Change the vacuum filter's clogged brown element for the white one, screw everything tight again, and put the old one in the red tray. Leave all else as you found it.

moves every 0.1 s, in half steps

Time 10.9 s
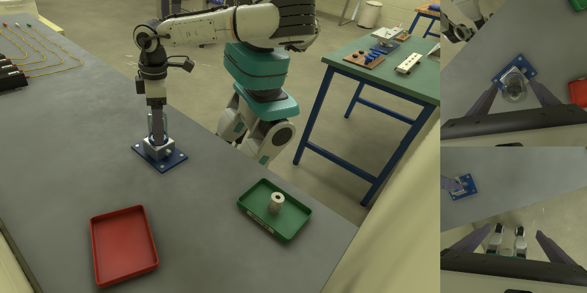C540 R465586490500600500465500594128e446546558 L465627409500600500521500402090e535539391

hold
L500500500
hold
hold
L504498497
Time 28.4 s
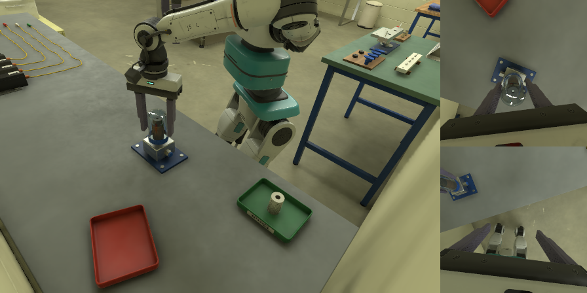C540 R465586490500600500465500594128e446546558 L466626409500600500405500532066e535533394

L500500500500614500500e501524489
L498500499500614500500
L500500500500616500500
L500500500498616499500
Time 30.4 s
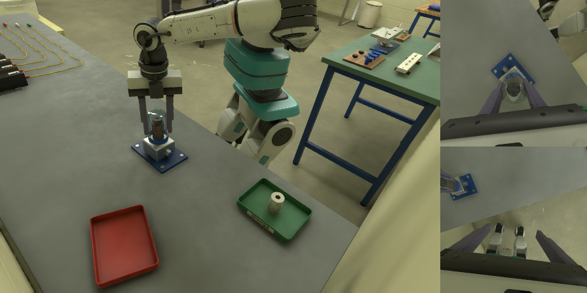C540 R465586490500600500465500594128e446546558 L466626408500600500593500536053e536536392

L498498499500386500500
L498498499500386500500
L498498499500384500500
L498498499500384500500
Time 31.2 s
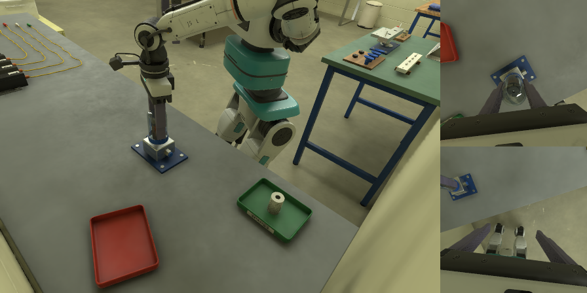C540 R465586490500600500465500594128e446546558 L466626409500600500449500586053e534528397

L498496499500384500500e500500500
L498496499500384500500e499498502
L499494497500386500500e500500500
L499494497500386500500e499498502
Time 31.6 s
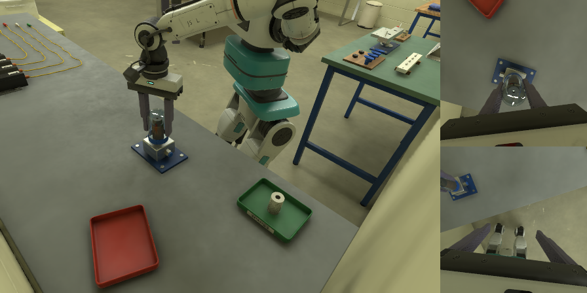C540 R465586490500600500465500594128e446546558 L466626409500600500401500517053e534528397

L498494499500384500500e500500500
L497494498500384500500e497498501
L497494498500384500500
L498494499500386500500
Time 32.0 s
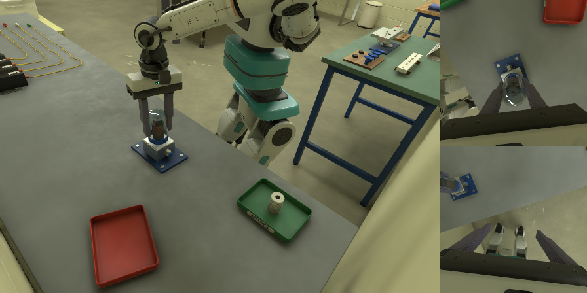C540 R465586490500600500465500594128e446546558 L466626409500600500417500444053e533527398

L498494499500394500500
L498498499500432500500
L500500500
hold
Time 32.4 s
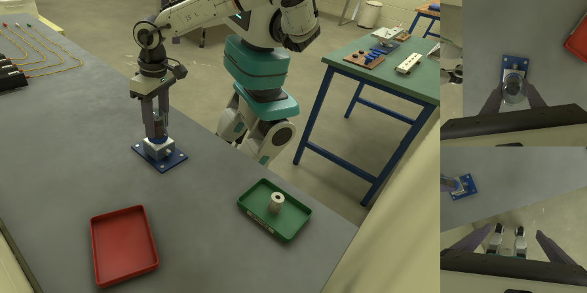C540 R465586490500600500465500594128e446546558 L465625408500600500456500410053e532523401

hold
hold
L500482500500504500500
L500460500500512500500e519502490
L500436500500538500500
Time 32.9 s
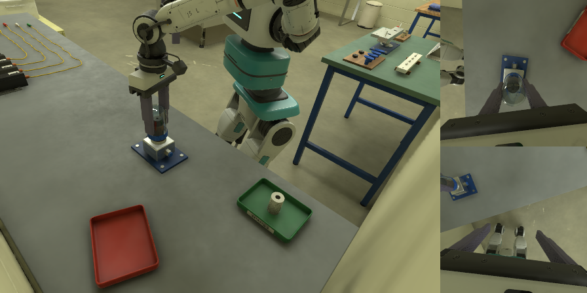C540 R465586490500600500465500594128e446546558 L465621409500600500452500412053e534523400

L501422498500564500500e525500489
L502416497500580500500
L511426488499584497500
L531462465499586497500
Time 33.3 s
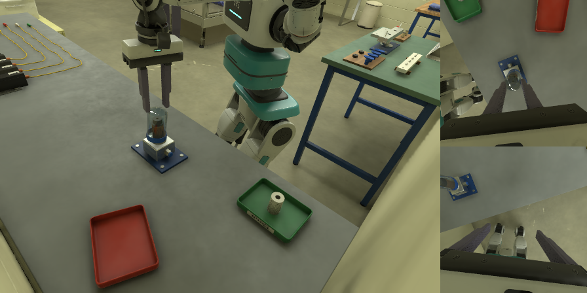C540 R465586490500600500465500594128e446546558 L466604407500600500413500451042e540523398

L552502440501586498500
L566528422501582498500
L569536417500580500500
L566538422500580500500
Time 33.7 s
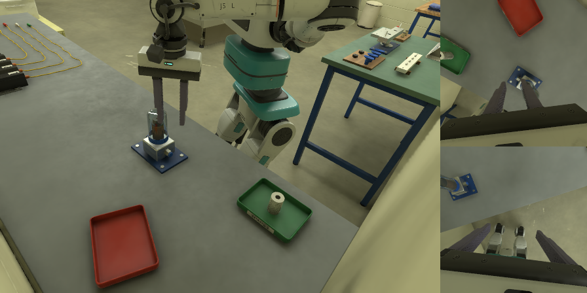C540 R465586490500600500465500594128e446546558 L479607392500600500401499511042e555532389

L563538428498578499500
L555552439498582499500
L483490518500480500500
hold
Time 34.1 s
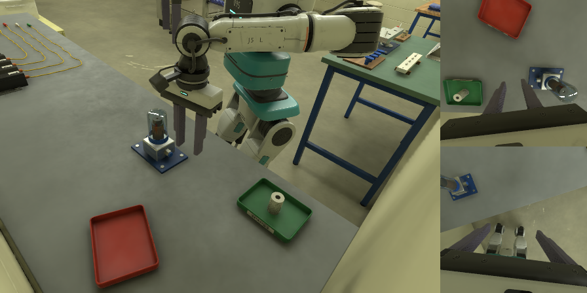C540 R465586490500600500465500594128e446546558 L490615381500600501415499553042e562538386

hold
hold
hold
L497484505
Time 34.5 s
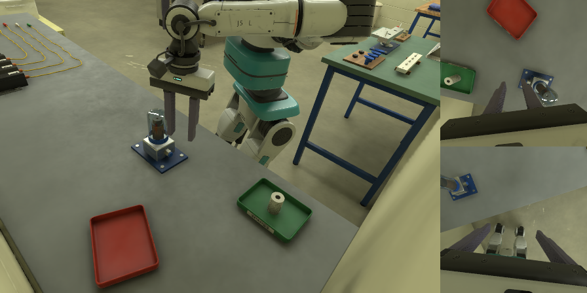C540 R465586490500600500465500594128e446546558 L485610386499600500405499532042e560535387

L489468515500500500540
L467472539500500500540
L444484563501500498540
L434492578501500498540
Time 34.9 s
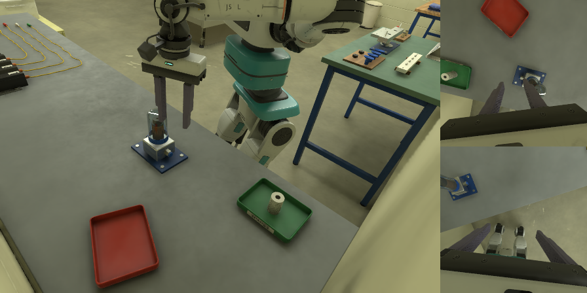C540 R465586490500600500465500594128e446546558 L478605394500600500405500532063e553530390

L437496577500500500527e433478527
L453498561
L469500540
L484502521
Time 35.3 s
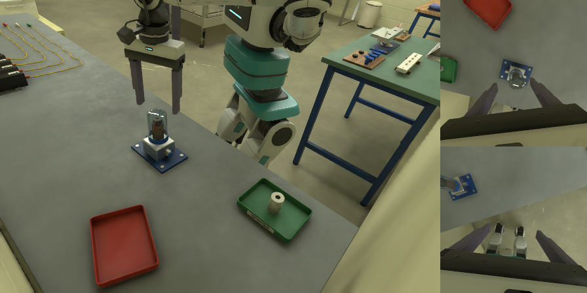C540 R465586490500600500465500594128e446546558 L467604407500600500405500532090e540526396

hold
hold
hold
hold
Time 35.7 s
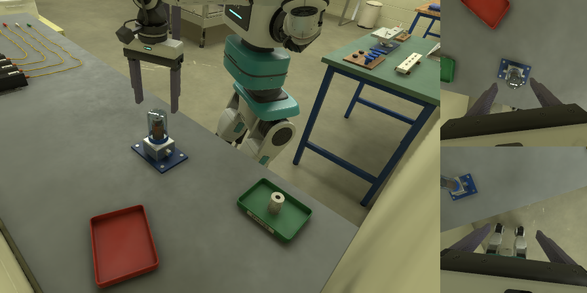C540 R465586490500600500465500594128e446546558 L466604408500600500405500532090e540526396

L500510500
L499526502
L499548502
L499564502
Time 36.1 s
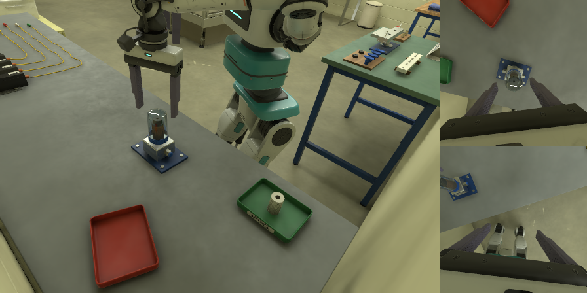C540 R465586490500600500465500594128e446546558 L466610408500600500405500532090e539527395

L498568503
L500564504
L499550502
L500532500
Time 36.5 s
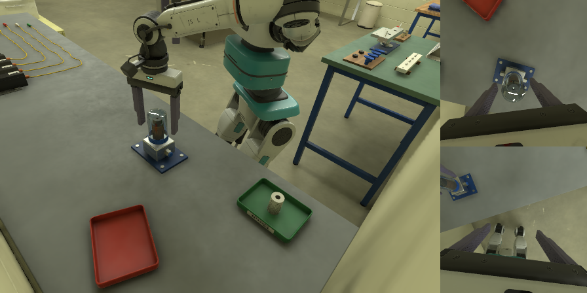C540 R465586490500600500465500594128e446546558 L466624409500600501405500532090e535532394

L501514498
hold
L500500500
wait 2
L500500500500500500460
L499500502500500500460
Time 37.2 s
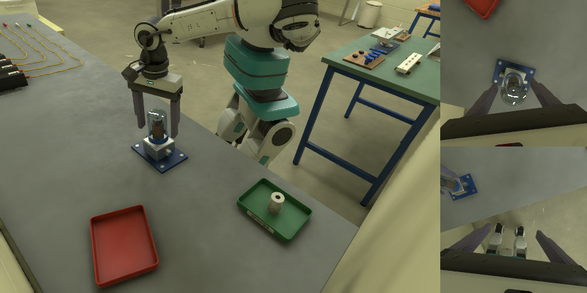C540 R465586490500600500465500594128e446546558 L466625409500600500405500532090e535532394

L499500502500500500460
hold
L500500500500500500460
L500500500500500500475
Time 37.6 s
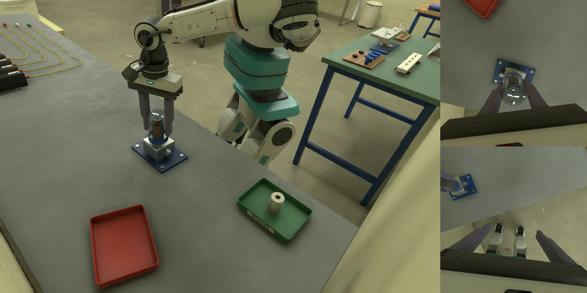C540 R465586490500600500465500594128e446546558 L466625409500600500405500532054e535532394

hold
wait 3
L500480500500502500500
L500458500500506500500
L498424499500518500500
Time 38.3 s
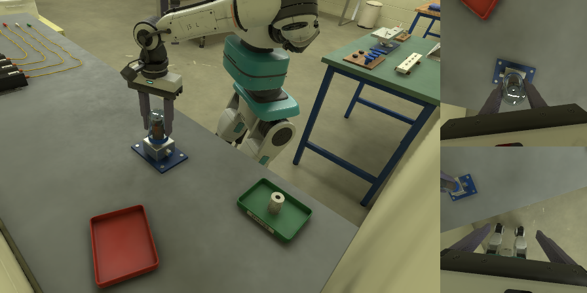C540 R464586490500600500465500594128e446546558 L466624409501600501406500535054e536532394

L497386498499528502500
L505498503500500500500
hold
hold
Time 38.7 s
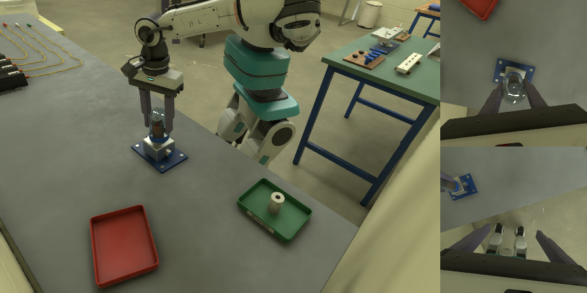C540 R465586490500600500465500594128e446546558 L467623409500600501406500535054e536531394

L502502501
hold
hold
L502498501
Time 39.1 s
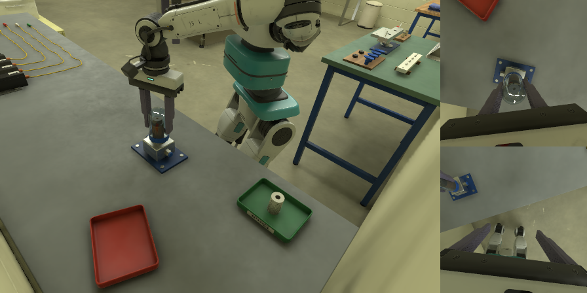C540 R465586490500600500465500594128e446546558 L467623409500600501406500535054e536531394

L500496500
L498492499
L497492498
L498494499
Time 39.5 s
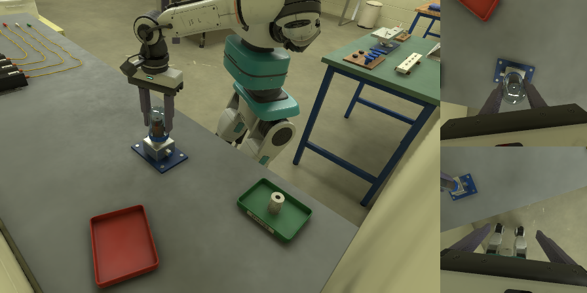C540 R465586490500600500465500594128e446546558 L466622409501600501406500535054e536531394

hold
hold
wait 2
L498482499498502499500
L498460499498506499500
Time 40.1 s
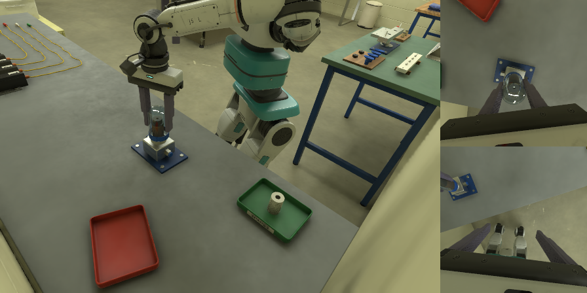C540 R465586490500600500465500594128e446546558 L466621409501600501407500536054e536531394

L498436499500516500500
L502422497500528500500
L511420488500536500500
L522432478500540500500
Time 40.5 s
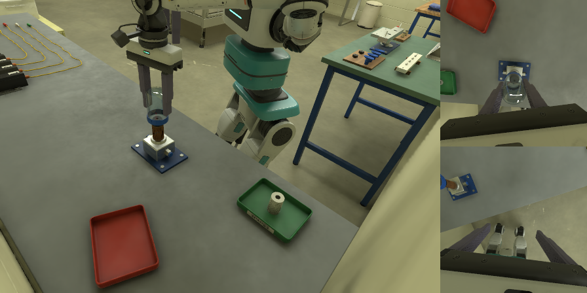C540 R465586490500600500465500594128e446546558 L467605408500600500415500553054e540526395

L540470453500538500500
L557508431498536499500
L565526420498534499500
L566528418498534499500e568550469
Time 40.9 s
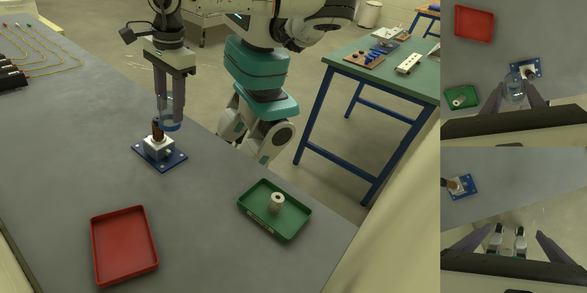C540 R465586490500600500465500594128e446546558 L478604395500600500433500574054e553531390

L565530417500534500500
L564536421498534499500
L548556442498536499500
L529576468498536499500
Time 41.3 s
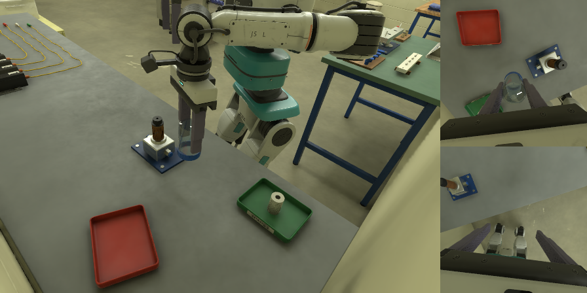C540 R465586490500600500465500594128e446546558 L491612379499600500455499589054e566543385

L514588487498536499500
L505588496498534499500
L501584503499530502500
L499574506499528502500
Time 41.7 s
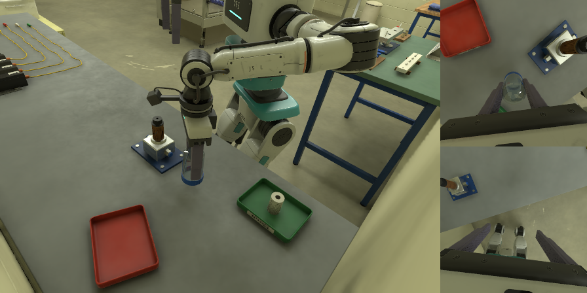C540 R465586490500600500465500594128e446546558 L493632377500600500479500598054e566548384

L500552504499518502500
L501528503500508500500
L502512501
hold
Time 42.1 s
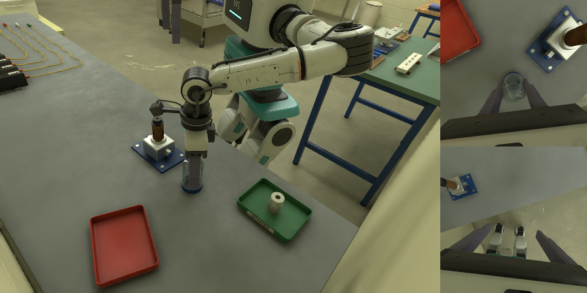C540 R465586490500600500465500594128e446546558 L493639378500600499489501599054e564549383

hold
L500500500500500500500
hold
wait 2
L498502499500500500524
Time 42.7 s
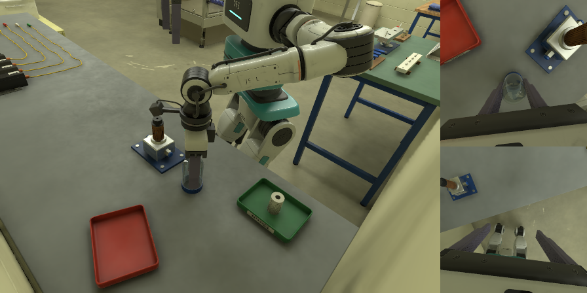C540 R465586490500600500465500594128e446546558 L493639378500600499489501599054e564549383

hold
hold
hold
L500500500
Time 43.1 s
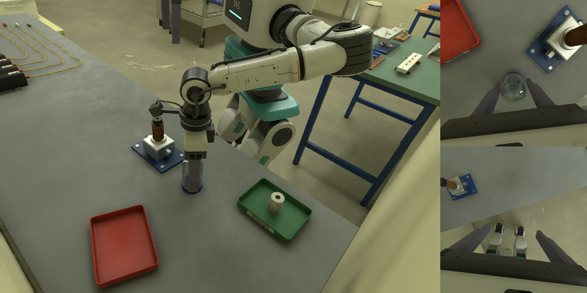C540 R465586490500600500465500594128e446546558 L493639378500600499489501599078e564549383

hold
hold
L499488502502502501500
L498472503502508501500
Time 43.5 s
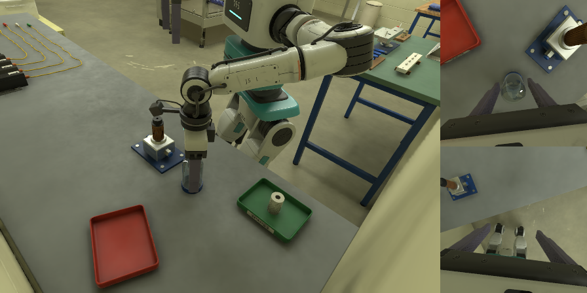C540 R465586490500600500465500594128e446546558 L493638378500600500489500599078e565549383

L499446502500538500500
L499424502500572500500
L497412505500590500500
L493414512500596500474
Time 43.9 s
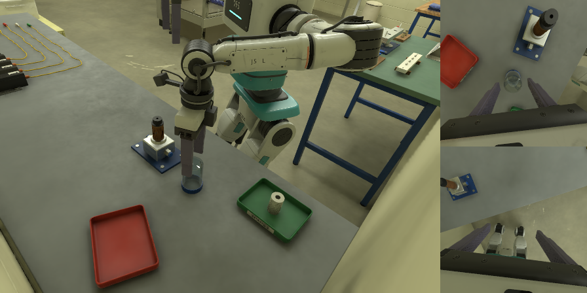C540 R465586490500600500465500594128e446546558 L493623379499600500535500594078e567546384

L478430527498598499500
L464450544498598499500e464472507
L450468557501598498500
L439478564501598498500
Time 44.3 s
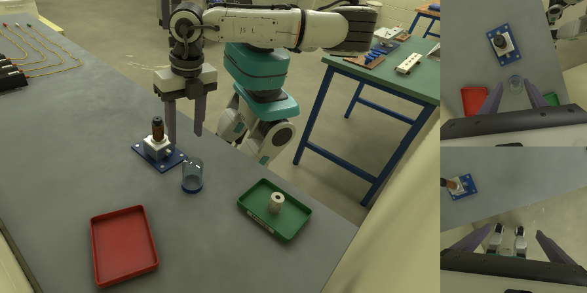C540 R465586490500600500465500594128e446546558 L485611387500600500589500546051e560540386

L437482568500598500500
L442482571502596501500
L448488565502596501500
L452494558501598503500e448498515
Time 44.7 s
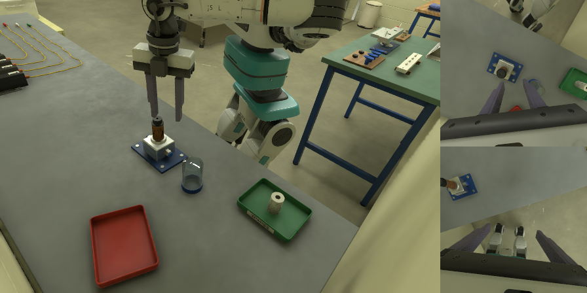C540 R465586490500600500465500594128e446546557 L472607402501600500596499474052e546534390

L461508545501598503500
L475524529502596501500e471504507
L486536513502594501500
L494544503502592501500
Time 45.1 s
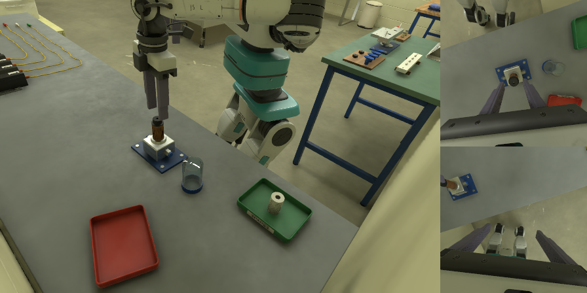C540 R465586490500600500465500594128e446546557 L466612409501600500554500416052e538535392

L500538500500576500500
L501526498500552500500
L501514498499526502500
hold
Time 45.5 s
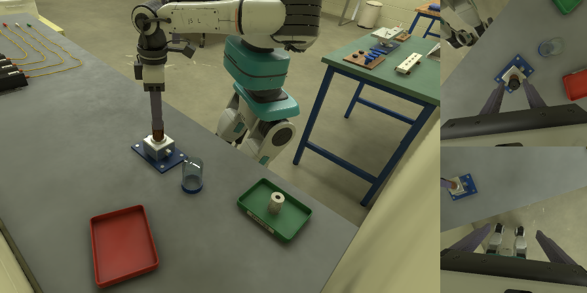C540 R465586490500600500465500594128e446546558 L466618409500600500515500401052e538538391

hold
L500500500
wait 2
L498498499
L499498497500500500460
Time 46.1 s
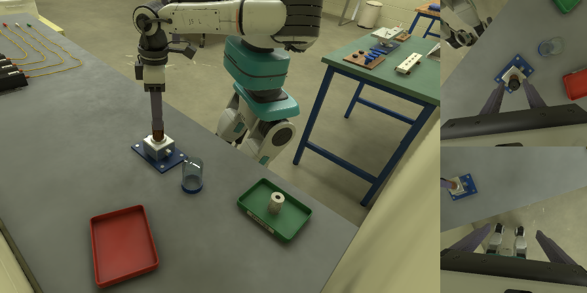C540 R465586490500600500465500594128e446546558 L466618409500600500516500401052e538538391

hold
hold
hold
hold
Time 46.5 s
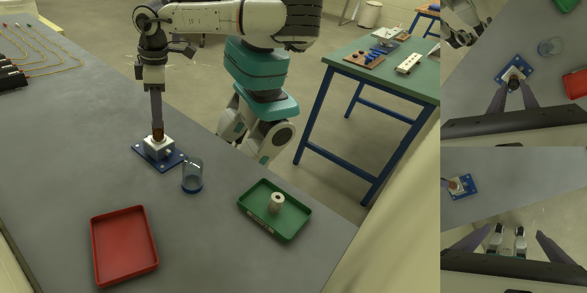C540 R465586490500600500465500594128e446546558 L466618409500600500515500401025e538538391

hold
hold
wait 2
L497500501502492501500
L497500501502480501500
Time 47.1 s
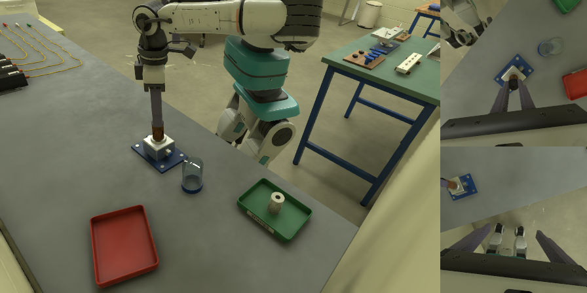C540 R465586490500600500465500594128e446546558 L466618409500600500518500402024e538538391

L499500502500466500500
L500500500500450500500
L502500501500420500500
L500500500500394500500
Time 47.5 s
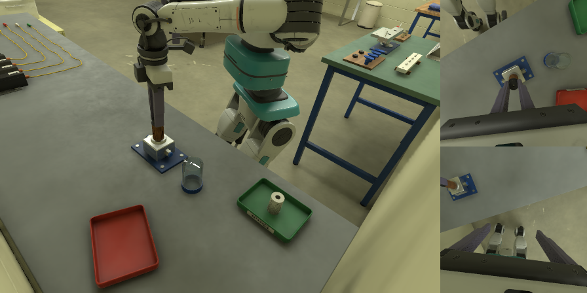C540 R465586490500600500465500594128e446546558 L466618409500600500555500416022e538537391

L499500502501384498500
L499500502500382500500
L499500502500380500500
L497500501500380500500
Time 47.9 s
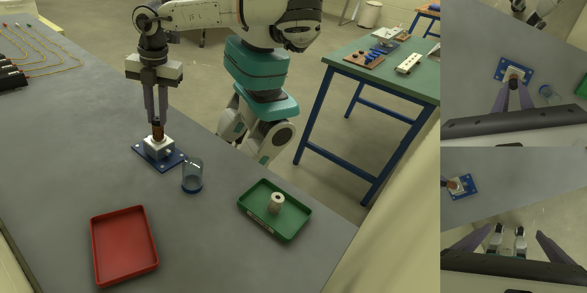C540 R465586490500600500465500594128e446546558 L466618408500600500598500479022e537533393

L497500501500382500500
L497500501500382500500
L497498501500382500500
L498498499500380500500
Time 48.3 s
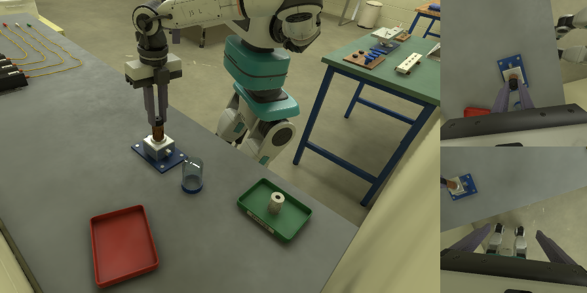C540 R465586490500600500465500594128e446546558 L466618408500600500570500571022e537528396

L498498499500380500500
L498498499500382500500e501496503
L498496499500382500500
L498496499500380500500e501502498
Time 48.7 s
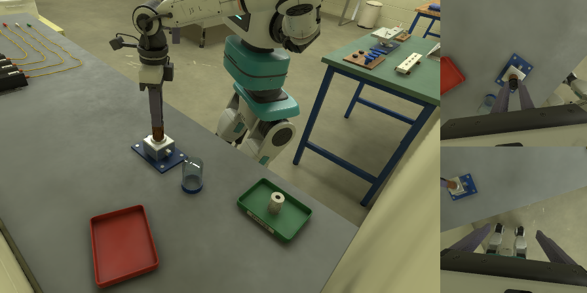C540 R465586490500600500465500594128e446546558 L466618409500600500488500599022e536526398

L498496499500380500500
L498496499500382500500e501502498
L498496499500382500500
L499496497500380500500e501502498
